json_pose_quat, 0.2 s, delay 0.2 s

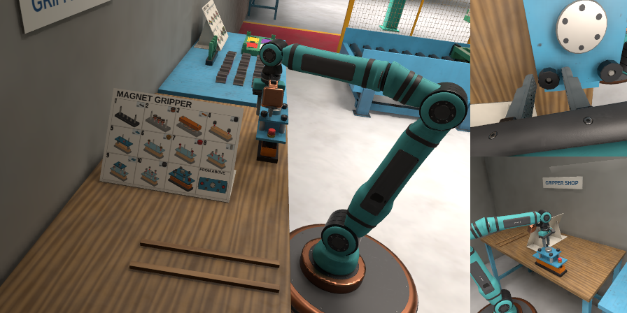R 404 -206 169, 1 0 -100, -100 3 -1, 36. Base. Camera 623 1075 745, -9 -85 -52, -99 4 11
{"arm": {"position": [0.404, -0.206, 0.169], "rotation": [0.003, -0.695, 0.719, -0.003], "gripper": 0.036}, "base": [0.000, 0.000, 0.000]}

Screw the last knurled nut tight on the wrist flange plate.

{"arm": {"position": [0.404, -0.207, 0.169], "rotation": [0.001, -0.924, 0.381, 0.001]}}
